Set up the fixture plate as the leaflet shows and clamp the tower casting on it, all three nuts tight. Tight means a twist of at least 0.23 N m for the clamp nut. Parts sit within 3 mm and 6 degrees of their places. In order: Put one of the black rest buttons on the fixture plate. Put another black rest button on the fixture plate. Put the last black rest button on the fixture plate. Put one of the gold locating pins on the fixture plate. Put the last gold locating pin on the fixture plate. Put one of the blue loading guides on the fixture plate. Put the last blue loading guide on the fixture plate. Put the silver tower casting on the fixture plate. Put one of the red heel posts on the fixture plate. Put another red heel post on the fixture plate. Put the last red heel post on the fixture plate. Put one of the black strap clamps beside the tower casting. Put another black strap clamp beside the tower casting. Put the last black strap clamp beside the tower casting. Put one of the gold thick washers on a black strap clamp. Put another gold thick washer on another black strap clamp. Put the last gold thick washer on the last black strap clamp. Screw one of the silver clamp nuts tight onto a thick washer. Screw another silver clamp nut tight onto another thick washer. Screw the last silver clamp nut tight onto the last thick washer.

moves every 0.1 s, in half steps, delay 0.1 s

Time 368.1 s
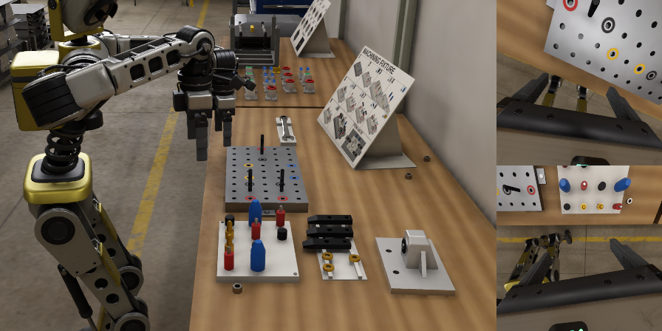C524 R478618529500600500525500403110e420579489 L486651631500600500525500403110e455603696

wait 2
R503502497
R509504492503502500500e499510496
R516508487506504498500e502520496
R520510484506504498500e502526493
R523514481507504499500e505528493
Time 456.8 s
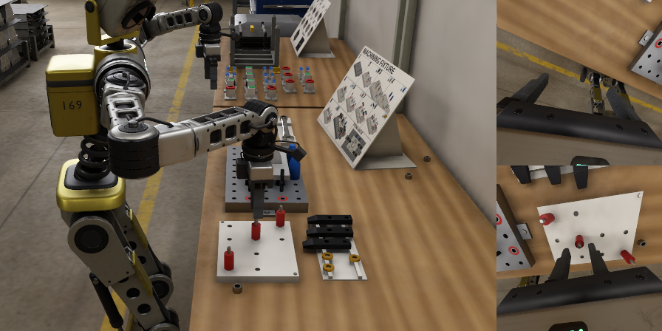C524 R509653526500600500512500401034e456598478 L473631697500600500522500402110e414596733

R503530500
R503548500
R502554499
R500544500
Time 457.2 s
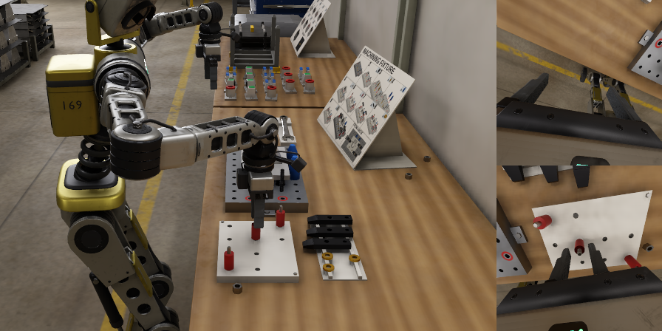C524 R510661526500600500512500401034e457598478 L473631697500600500522500402110e414596733

R500528500
R500514500
hold
hold
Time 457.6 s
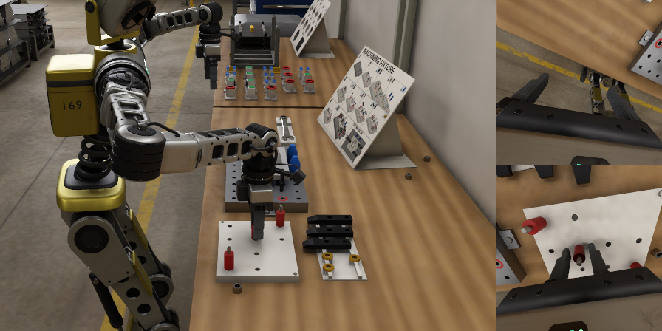C524 R510666526500600500512500401034e457599478 L473631697500600500522500402110e414596733

R500500500500500500466
hold
hold
hold
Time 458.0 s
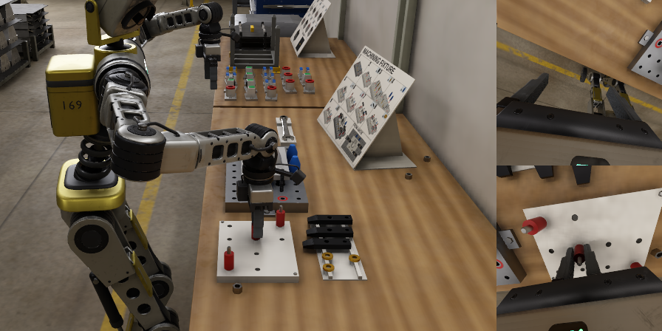C524 R510666526500600500512500401019e457599478 L473631697500600500522500402110e414596733

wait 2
R500488500
R500478500
R500466503
R499460508
R498452535
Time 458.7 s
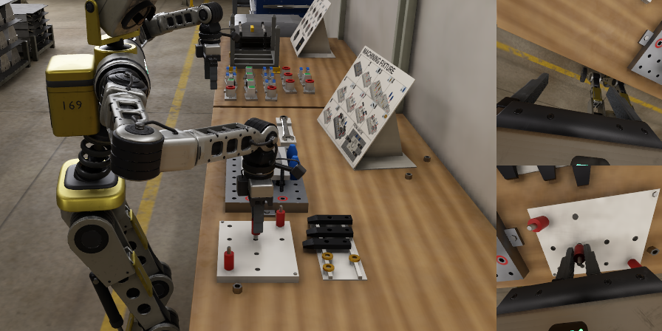C524 R510662526500600500512500401019e457598478 L473631697500600500522500402110e414596733

R494450566
R493464590e568504525
R493482603e584504538
R491496607e591508550
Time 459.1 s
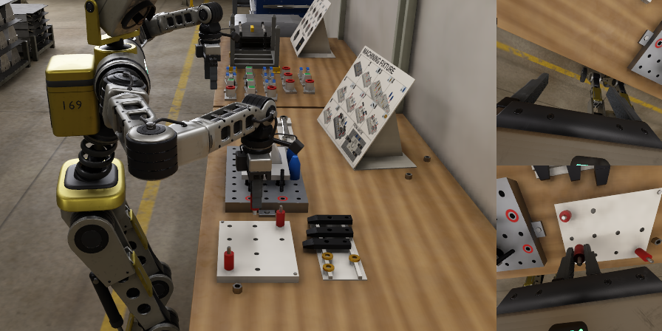C524 R509653539500600500512500401019e465599481 L473631697500600500522500402110e414596733

R490502608e592512560
R490508603e584512563
R492516589e570512562
R495524558e543512540
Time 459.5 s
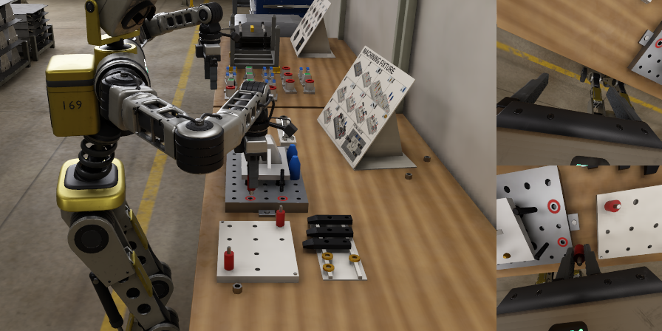C524 R507653562500600499513500401019e485601493 L473631697500600500522500402110e414596733

R497528525e517512517
R501522507e504508505
R500512500
R500504500
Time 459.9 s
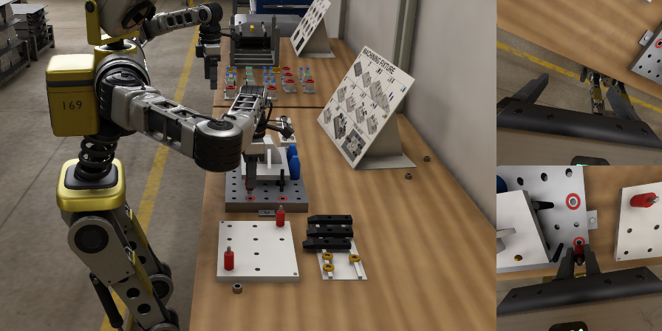C524 R506658569500600500512500401019e490603499 L473631697500600500522500402110e414596733

hold
hold
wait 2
R501504502
R503508500
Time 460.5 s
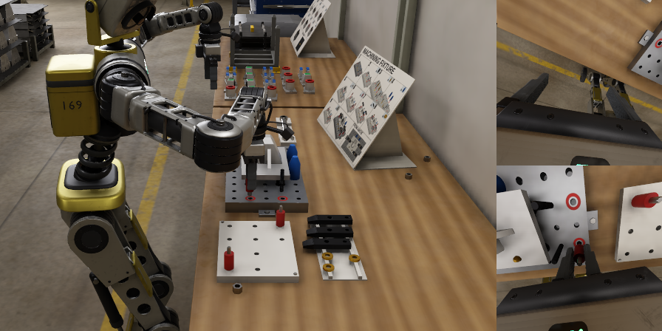C524 R506659569500600500512500401019e490604499 L473631697500600500522500402110e414596733

R503510500
R500510500
R500510500
R500510500
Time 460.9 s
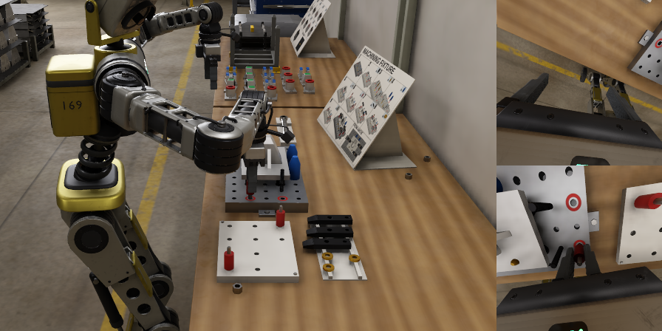C524 R506661570500600500512500401019e490605499 L473631697500600500522500402110e414596733

R500512500
R500512500
R500510500
R500508500
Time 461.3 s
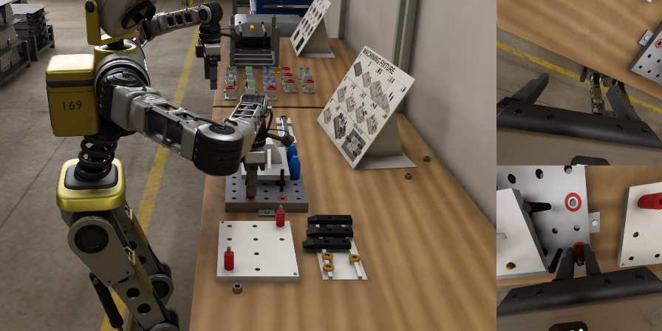C524 R507664570500600500512500401019e490606499 L473631697500600500522500402110e414596733

hold
hold
R500502500500500500514
R500502500500500500509
hold
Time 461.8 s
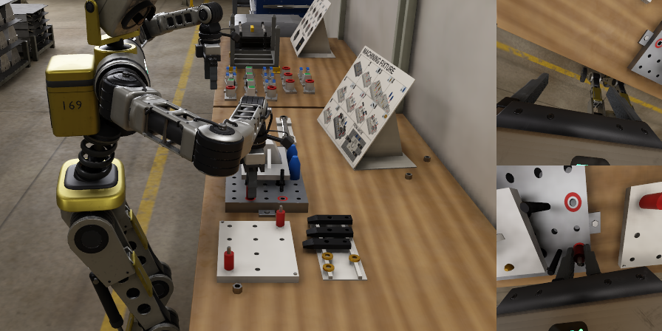C524 R507664570500600500512500401024e490606499 L473631697500600500522500402110e414596733

hold
hold
hold
R500484500
R500464500
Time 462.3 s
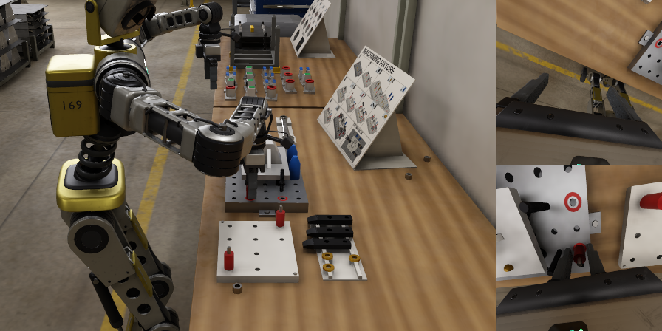C524 R507665570500600500513500401028e490606499 L473631697500600500522500402110e414596733

R500440497
R498426488
R493432462
R489448432
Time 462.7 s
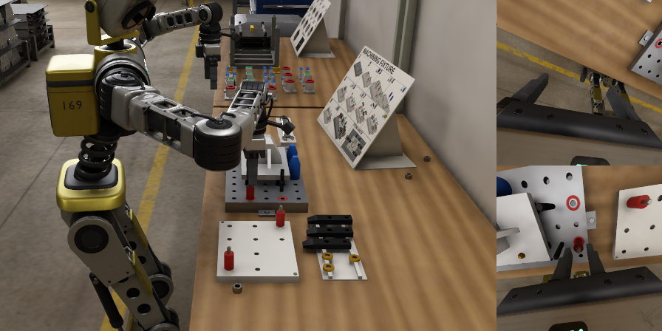C524 R507653569500600500512500401028e490602498 L473631697500600500522500402110e414596733

R486470409
R485486399500500500506
R484498394
R483500393
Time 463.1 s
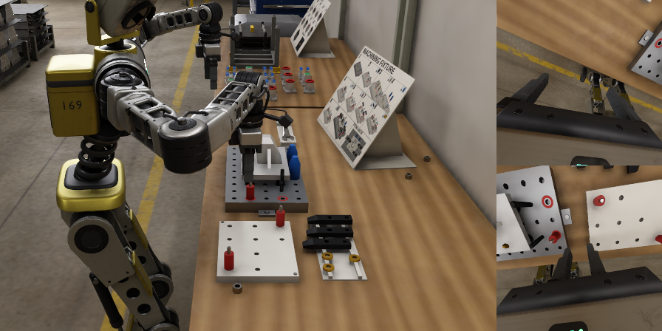C524 R504645551500600501512500401034e474599485 L473631697500600500522500402110e414596733

R483500393498500501500
R483500393
R484500394e401494482
R484500394e409500489
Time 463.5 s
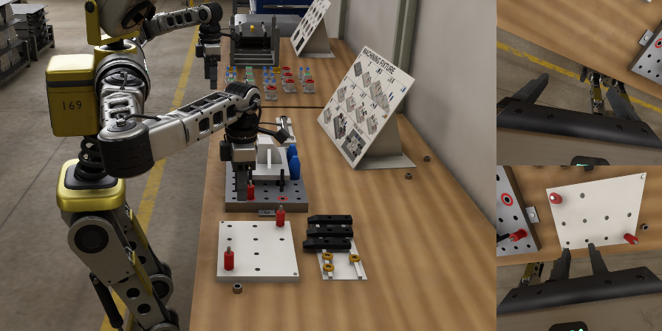C524 R500645528500600500512500401034e450596476 L473631697500600500522500402110e414596733

R484502394
R484506397
R487518413
R491526438
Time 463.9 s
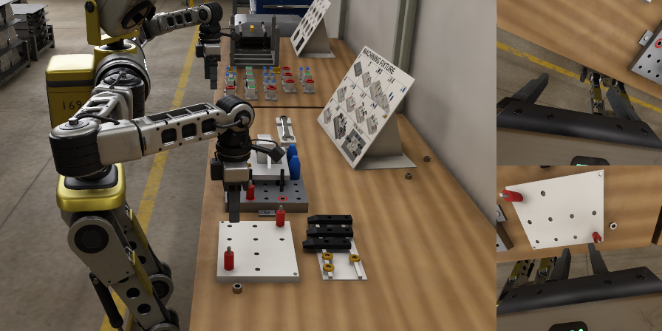C524 R497646505500600501512501401034e431596475 L473631697500600500522500402110e414596733

R496528467
R498526488
R499520498
R498512501
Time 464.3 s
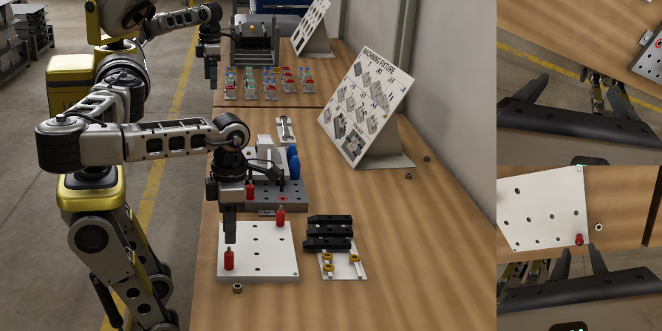C524 R496652497500600500513500401034e427595476 L473631697500600500522500402110e414596733

R501504502
hold
hold
hold
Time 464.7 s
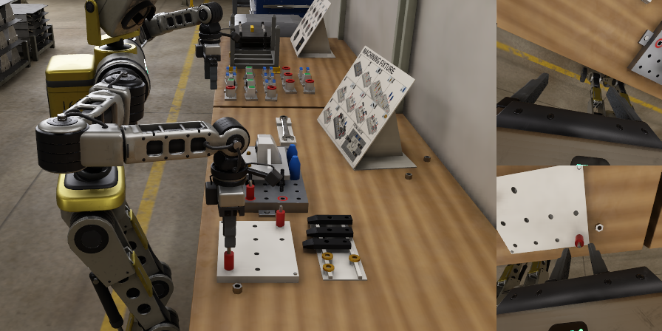C524 R496653497500600500512500401034e427595476 L473631697500600500522500402110e414596733

R502514499
R503532500
R503548500e506508498
R501554502e506508498
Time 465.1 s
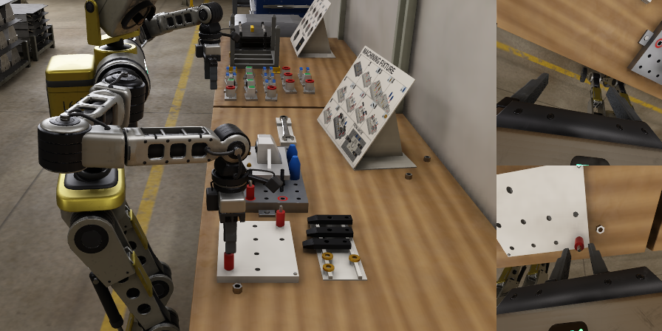C524 R496658497500600500512500401034e427595476 L473631697500600500522500402110e414596733

R500546500e507502499
R499530498
R500514500
hold
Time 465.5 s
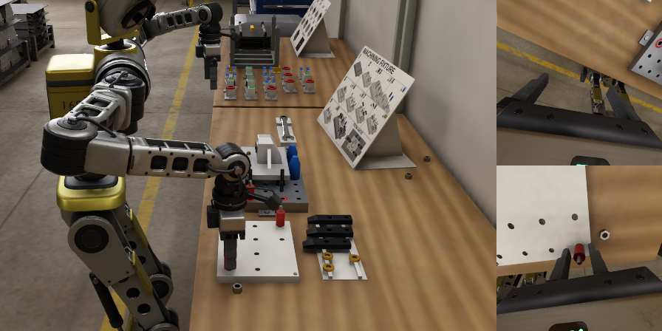C524 R496666497500600500512500401034e429595476 L473632697500600500522500402110e414596733

hold
R500498500500500500466
hold
hold
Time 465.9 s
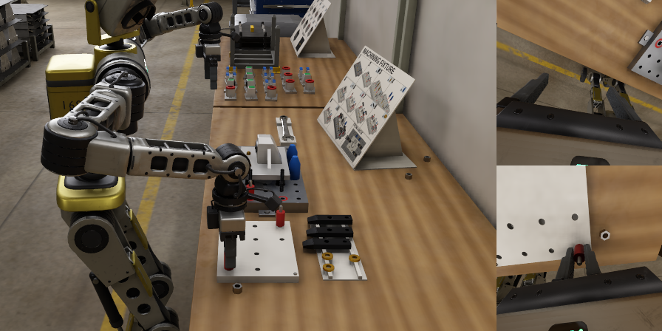C524 R496666497500600500512500401019e429595476 L473631697500600500522500402110e414596733

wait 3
R500490500
R500478500
R498468501
R500456503
